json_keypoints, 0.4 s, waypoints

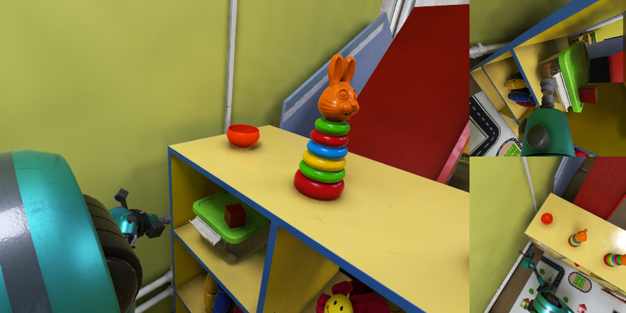R 403 -444 725, 24 -86 -45, -11 -48 87, 40. Camera -106 -190 1166, 66 -63 -40, -67 -74 7
{"arm": {"points": [374.3, -340.2, 779.0, 405.9, -429.4, 699.3, 399.4, -458.2, 751.6]}}

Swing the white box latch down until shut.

{"arm": {"points": [357.6, -358.9, 737.0, 368.4, -454.7, 659.6, 361.3, -480.2, 713.5]}}
